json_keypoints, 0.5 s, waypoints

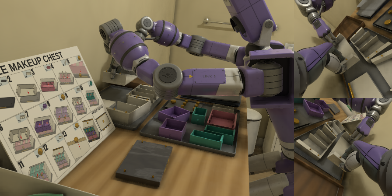R 662 -91 117, 21 -1 -98, 1 100 -1, 6, tips 15 37 124, 20 58 125, 5 58 125, -12 58 122. L 667 77 117, 21 -1 -98, 3 100 0, 6, tips 15 -36 124, 22 -56 126, 5 -57 125, -13 -56 122. Base. Camera 227 1175 426, 24 -92 -32, -96 -28 9
{"right": {"points": [636.5, -89.6, 233.9, 661.8, -103.4, 116.7, 662.1, -77.6, 116.6], "thumb": [15.0, 37.3, 123.7], "index": [19.9, 57.8, 125.1], "middle": [4.9, 58.3, 125.0], "ring": [-12.3, 58.4, 121.7]}, "left": {"points": [641.9, 78.1, 234.8, 667.5, 90.0, 117.5, 666.8, 64.3, 117.5], "thumb": [15.4, -35.9, 124.1], "index": [21.7, -56.3, 125.9], "middle": [4.5, -56.9, 125.2], "ring": [-12.7, -56.4, 122.1]}, "base": [0.0, 0.0, 0.000]}

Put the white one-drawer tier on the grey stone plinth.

{"right": {"points": [632.6, -89.9, 237.4, 657.7, -100.8, 120.1, 658.0, -80.8, 120.1], "thumb": [20.0, 72.2, 104.6], "index": [19.1, 34.7, 114.5], "middle": [5.0, 46.3, 119.3], "ring": [-11.6, 51.9, 119.2]}, "left": {"points": [637.9, 78.4, 238.4, 663.1, 87.6, 121.0, 662.6, 67.6, 121.1], "thumb": [20.3, -73.3, 103.3], "index": [19.1, -32.3, 113.7], "middle": [4.8, -47.0, 120.8], "ring": [-11.6, -47.7, 118.4]}, "base": [-0.5, 0.0, 0.000]}
